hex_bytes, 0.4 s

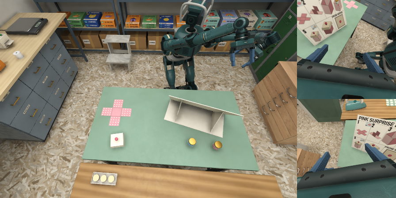R 535 559 607, 17 71 -68, -97 0 -25, 110. L 601 651 728, -74 64 -19, -24 0 97, 110. Base. Camera 1805, -2 84 54, 100 3 0

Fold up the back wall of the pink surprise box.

80080080080080080000080080080080080080000083D57D7B3
